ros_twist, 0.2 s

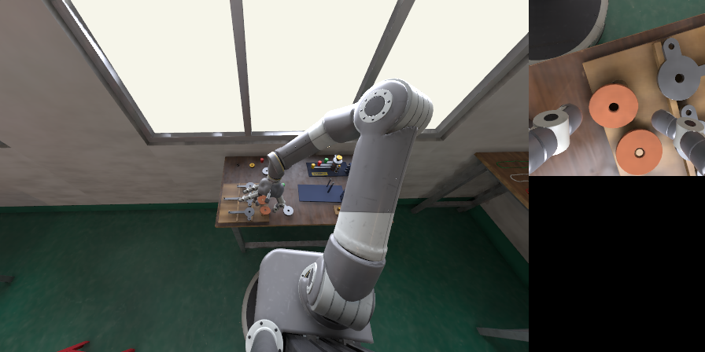R 407 195 812, -23 16 -96, 23 97 11, 65, tips 0 -45 176, 30 125 157, 0 43 178, -30 124 157. Base. Camera 13 164 1595, 59 6 -81, 10 -100 0

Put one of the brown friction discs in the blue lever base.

twist: {linear: {x: -0.005, y: 0.004, z: -0.041}, angular: {x: -0.14, y: 0.08, z: 0.04}}
gripper: {position: 0.066}
thumb: {thumb_x: 0.000, thumb_y: 0.000, thumb_z: 0.000}
index: {index_x: 0.000, index_y: 0.000, index_z: 0.000}
middle: {middle_x: 0.000, middle_y: 0.000, middle_z: 0.000}
ring: {ring_x: 0.000, ring_y: 0.000, ring_z: 0.000}
cmd_vel: {linear: {x: 0.000, y: 0.000}, angular: {z: 0.00}}
